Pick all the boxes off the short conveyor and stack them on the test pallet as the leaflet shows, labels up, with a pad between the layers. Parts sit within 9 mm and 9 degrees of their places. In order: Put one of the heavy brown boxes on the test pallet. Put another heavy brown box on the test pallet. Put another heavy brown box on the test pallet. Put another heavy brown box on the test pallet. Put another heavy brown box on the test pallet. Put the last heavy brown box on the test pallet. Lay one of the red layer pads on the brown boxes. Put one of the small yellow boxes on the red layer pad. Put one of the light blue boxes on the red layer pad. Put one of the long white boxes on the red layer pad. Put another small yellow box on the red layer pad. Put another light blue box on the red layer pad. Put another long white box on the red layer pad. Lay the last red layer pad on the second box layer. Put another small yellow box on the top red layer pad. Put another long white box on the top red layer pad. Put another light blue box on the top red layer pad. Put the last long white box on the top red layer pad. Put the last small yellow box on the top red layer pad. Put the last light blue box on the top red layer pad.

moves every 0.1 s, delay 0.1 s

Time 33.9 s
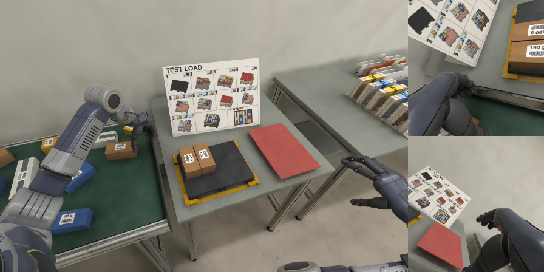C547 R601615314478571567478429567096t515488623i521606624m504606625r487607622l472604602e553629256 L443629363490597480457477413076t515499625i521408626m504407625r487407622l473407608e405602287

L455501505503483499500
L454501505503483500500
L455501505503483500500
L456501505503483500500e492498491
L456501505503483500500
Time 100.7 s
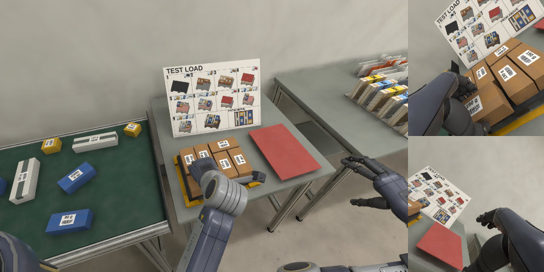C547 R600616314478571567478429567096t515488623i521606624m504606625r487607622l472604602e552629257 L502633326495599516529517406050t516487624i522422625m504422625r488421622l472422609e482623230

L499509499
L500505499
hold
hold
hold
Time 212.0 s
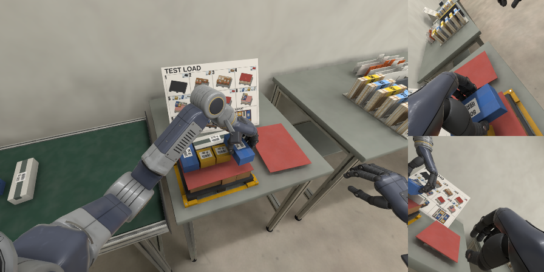C547 R601616314478571567478429567023t515528625i521565626m504565625r488566621l472567610e562632229 L532620347499600499405499468049t515485624i521421626m504421625r487421622l472422609e454608301

L507517500
L501515499
L499510499
L498505500
hold
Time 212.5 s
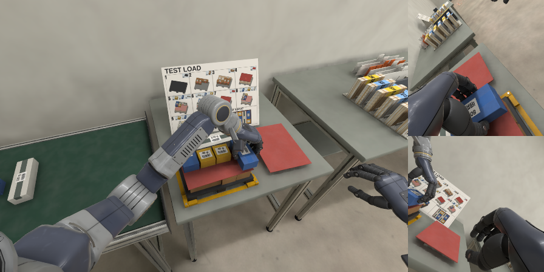C547 R601616314478571567478429567023t515528625i521565626m504565625r488566621l472567610e562632229 L534627347500600500404500472049t515485624i521421626m504421625r487421622l472422609e455610299

hold
hold
L499499499
hold
L498499499
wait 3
L497503500
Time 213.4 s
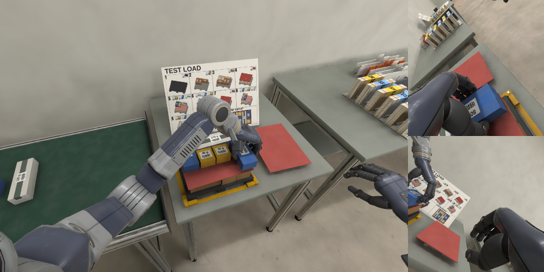C547 R601616314478571567478429567023t515528625i521565626m504565625r488566621l472567610e562632229 L534627347500600500404500471049t515485624i521421626m504421625r487421622l472422609e454610298

L495507501
L495510501
L497510500
L499507500
L499504500
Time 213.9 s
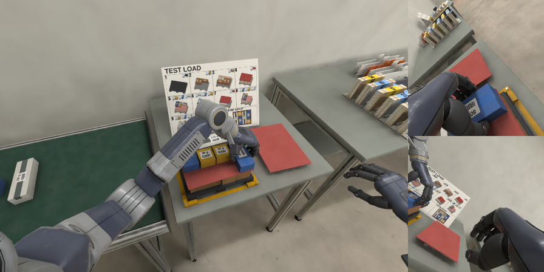C547 R601616314478571567478429567023t515528625i521565626m504565625r488566621l472567610e562632230 L533631348500600501404500471049t515485624i521421626m504421625r487421622l472422609e454612297

Lt500488499m500504499r501501500
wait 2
L499504499t500494500i500503500m500502500
Lt499500500i500499500m500499500r499500500
Lt500501500i500498500m500498500r499498500l500498500
Lt500502500i500497500m500497500r500497500l500497500
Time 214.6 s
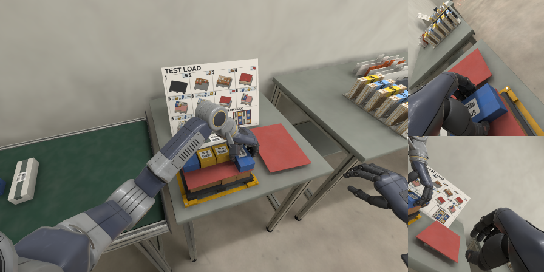C547 R601616314478571567478429567023t515528625i521565626m504565625r488566621l472567610e562632230 L533632348500600501404500471051t515487624i521420626m504420625r488421622l472422609e454612297

Lt500503500i500496500m500496500r500496500l500497500
Lt500508500i500493500m500493500r500492500l500490500
Lm500493500r500493500l500490499
Lt500505500i500496500l500493499
Ll500499500
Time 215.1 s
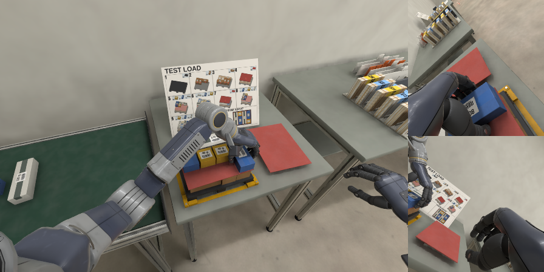C547 R601616314478571567478429567023t515528625i521565626m504565625r488566621l472567610e562632229 L533633348500600500404500471067t515494624i521413626m504412625r487412622l472411609e453612297

Ll501501501
Ll501500500
Ll500499500
hold
hold
L499494499t500504500i500496500m500496500r500496500l500496499
